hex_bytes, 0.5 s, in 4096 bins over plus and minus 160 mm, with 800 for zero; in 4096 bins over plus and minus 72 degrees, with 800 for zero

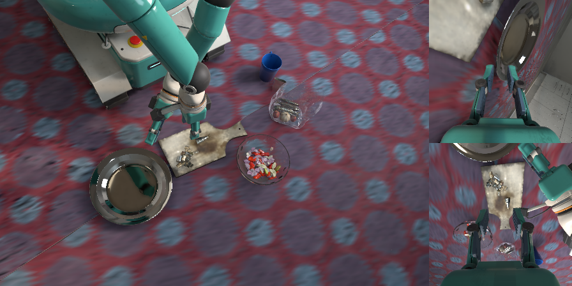R 19 851 446, 0 100 0, -42 0 91, 45. L -100 989 470, -36 63 -68, -17 -77 -62, 25. Camera 1052, 9 90 42, 99 -10 0

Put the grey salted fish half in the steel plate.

5DC89BB6D8008008008887EB7E29F4800800800ED4
